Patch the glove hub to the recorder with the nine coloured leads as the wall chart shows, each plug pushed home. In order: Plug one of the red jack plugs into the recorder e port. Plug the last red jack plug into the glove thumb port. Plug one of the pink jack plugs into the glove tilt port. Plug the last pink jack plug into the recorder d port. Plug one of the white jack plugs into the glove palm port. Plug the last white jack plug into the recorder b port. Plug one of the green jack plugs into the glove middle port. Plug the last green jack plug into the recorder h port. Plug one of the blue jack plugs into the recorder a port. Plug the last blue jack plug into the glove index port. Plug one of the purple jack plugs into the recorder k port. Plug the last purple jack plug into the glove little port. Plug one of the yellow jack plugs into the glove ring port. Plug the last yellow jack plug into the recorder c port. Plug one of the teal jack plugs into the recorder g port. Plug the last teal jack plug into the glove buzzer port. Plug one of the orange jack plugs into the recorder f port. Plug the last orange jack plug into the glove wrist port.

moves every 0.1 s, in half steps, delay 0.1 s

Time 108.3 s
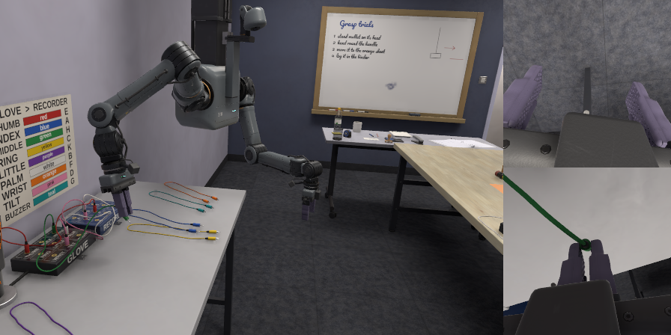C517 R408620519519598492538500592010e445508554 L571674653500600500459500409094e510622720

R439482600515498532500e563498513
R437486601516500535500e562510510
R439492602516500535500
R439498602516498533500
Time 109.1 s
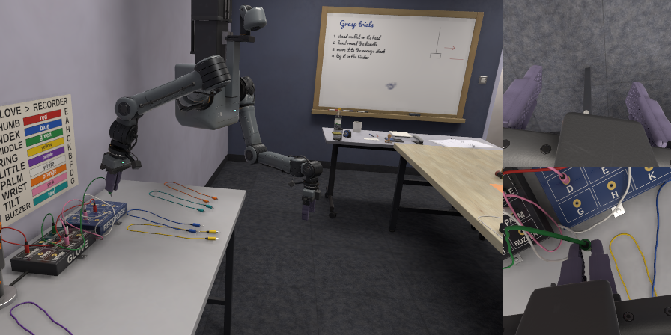C517 R381618562470595512538500593010e468517556 L571674653500600500459500409094e510622720

R453562577514498534500
R467570554512500527500e506570489
R481568532508500520500e496558492
R491554514503500511500
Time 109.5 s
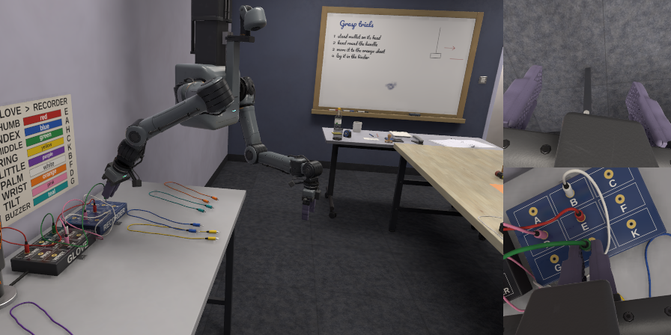C517 R373632577450584520537499593010e471532554 L571674653500600500459500409094e510622720

R499536504501500504500
R501520498
hold
R500500500
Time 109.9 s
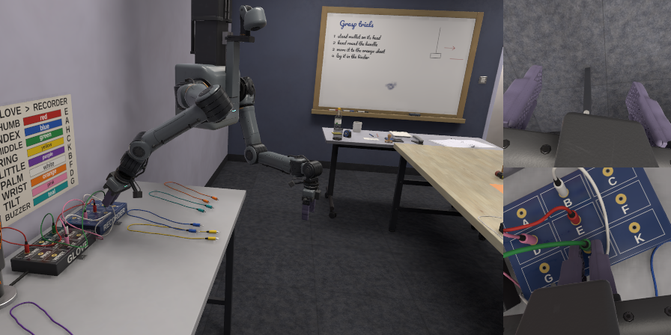C517 R372638578447582521537500593010e471539553 L571674653500600500459500409094e510622720

hold
hold
R500504500
R498508499
R498508499
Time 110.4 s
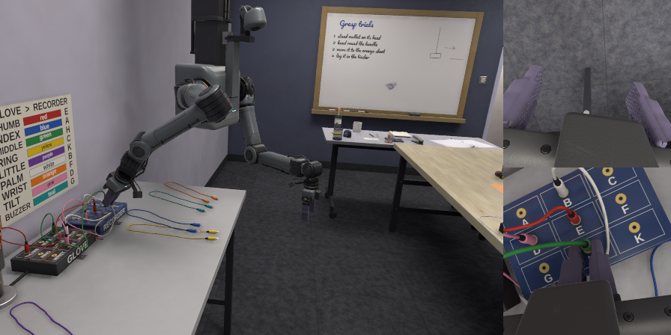C517 R372638578447582521537500593010e470539553 L571674653500600500459500409094e510622720

R500508500
R503510499
R501512498
R500508500
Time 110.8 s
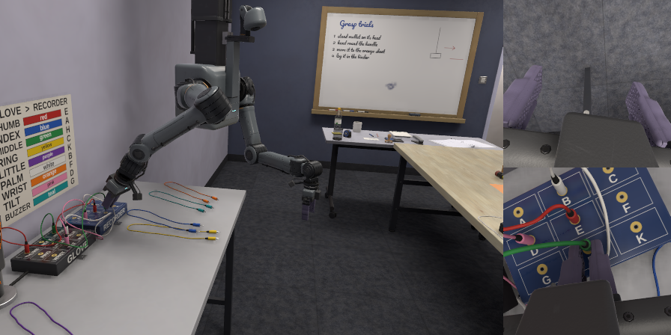C517 R372641578447582521537500593010e470540552 L571674653500600500459500409094e510622720

hold
hold
R502508501
R502514501
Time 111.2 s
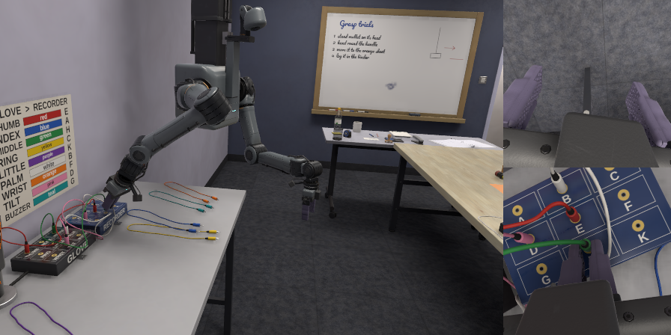C517 R372642578447582521537500593010e470541552 L571674653500600500459500409094e510622720

R504516501501500498500
R508514503499500496500
R511516504
R513520504500500494500
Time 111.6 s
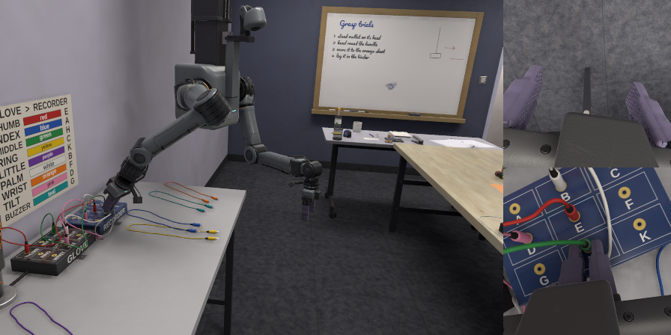C517 R372643578446582521537500593010e469542552 L570674653500600500459500409094e510622720

R513520504
hold
R511512506500502494500
hold
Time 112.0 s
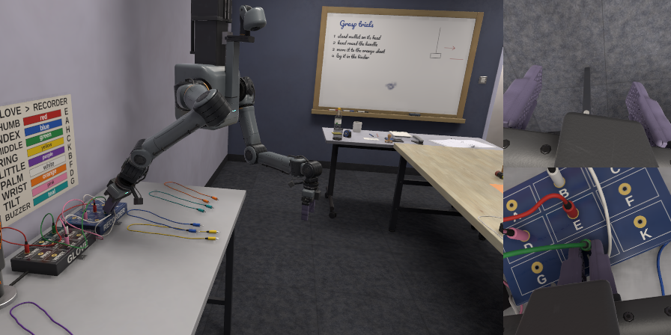C517 R372644578447582521536500593011e469542552 L570674653500600500459500409094e510622720

R509510505
R507508504501500496500
R504504501501500498512
hold
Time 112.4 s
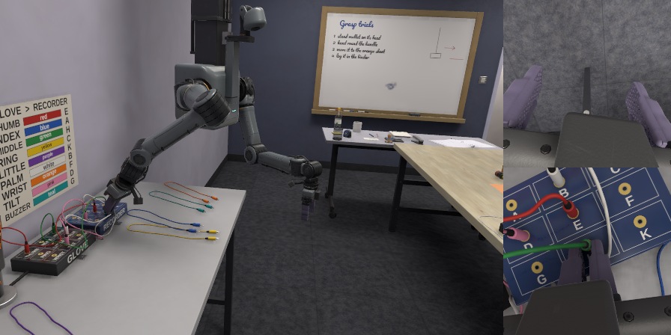C517 R372644578447582521536500593011e469542552 L570674653500600500459500409094e510622720

hold
hold
hold
R501502503500500500500
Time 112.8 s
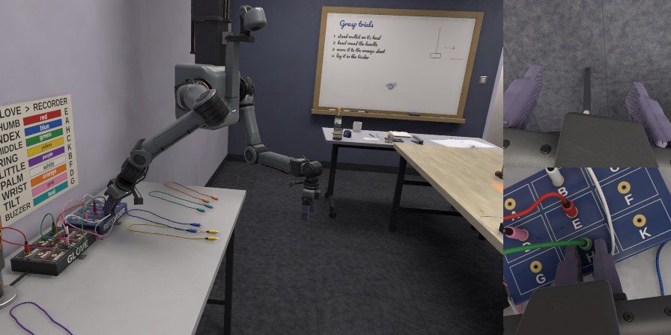C517 R373645578448583521536500593017e469542552 L570674653500600500459500409094e510622720

R500496500
R501482498
R502464494499500502500
R508436488
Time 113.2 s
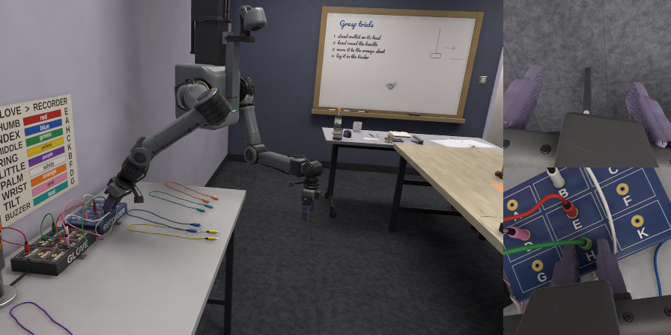C517 R373642578447582521537500593023e470541552 L571674653500600500459500409094e510622720

R517414480e537438523
R523406468498498493500
R525406456496494488503
R528414442494492485500
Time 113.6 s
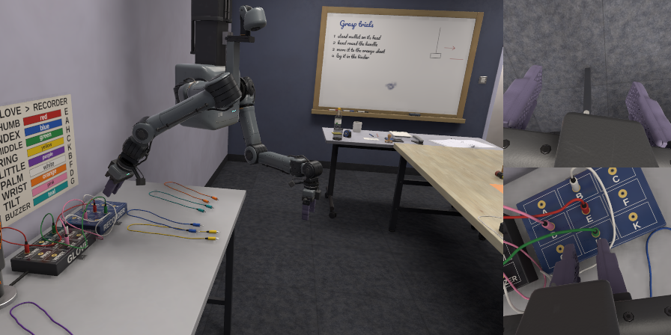C517 R377623572449584519535500594023e477529557 L571674653500600500459500409094e510622720

R531426426496492482505
R533440412496492480500
R531454407494492481507
R527472414495492484500
